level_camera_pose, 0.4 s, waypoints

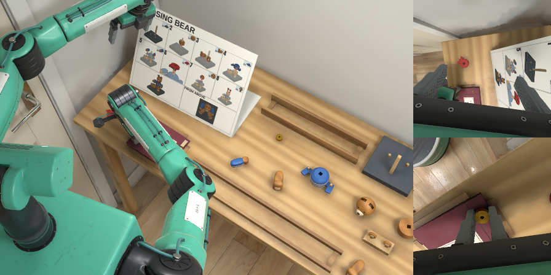R -298 1494 908, 0 100 -1, -55 1 83, 22. L -288 1234 1117, -33 94 7, 77 23 60, 110. Base. Camera 1522, -4 86 52, 100 4 0
R426873477500600499445501583022 L428809529467594507577523560110 B500500500

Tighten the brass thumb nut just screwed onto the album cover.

R426874477500600499491501600015 L428808529467594507577523560110
